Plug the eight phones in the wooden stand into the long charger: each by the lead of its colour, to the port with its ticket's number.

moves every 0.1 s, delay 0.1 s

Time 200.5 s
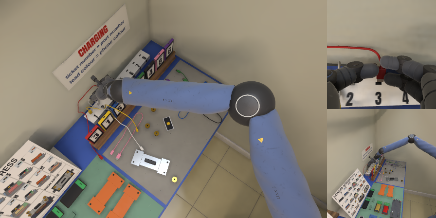C569 R421746372452577543561494579004t500484659i515507661m485515660e558633303

R500508501
R501502499
hold
hold
hold
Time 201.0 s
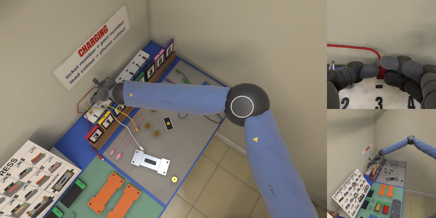C569 R420750372451576543561494579004t500484659i515507661m485515660e557635303

hold
hold
hold
hold
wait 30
R504499497498500501500
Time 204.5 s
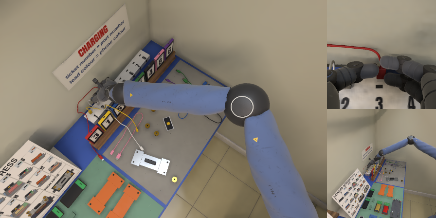C569 R420750372451576543561495579004t500484659i515506661m485515660e557635303

R506501496496500502500t500507496i500493496
R505502497496499502500t500506497m500495498
R503502498i500494497
R502501498500500500500
R502501498
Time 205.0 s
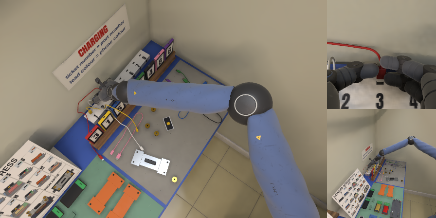C569 R422752371449576539561500580004t500484659i515507661m485515660e560637305

R504502497t500505497
R505503497
R506501497498498500500e504511504
R507501497497496501500
R507500497497495501500t500505498i500495497m500496499
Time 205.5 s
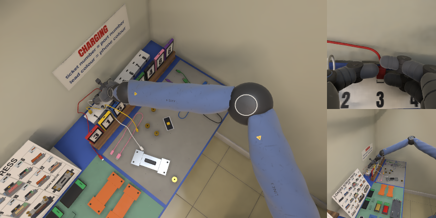C569 R423752371448577537559501580004t500484659i515506661m485515660e563637306

R506499497497494501500m500496498
R505499498496494501500i500494497
R505499498496495501500t500506497
R505499498495496502500t500505498i500495498m500497499
R505499498495497502500
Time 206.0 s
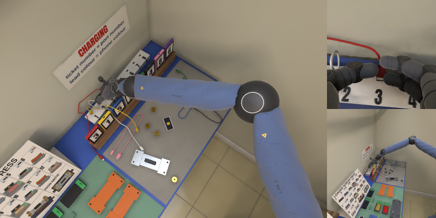C569 R424752370443578527552508585004t500483659i515506661m485514660e566637307

hold
R503500498499499500500t500506497i500495497m500496498
hold
hold
hold
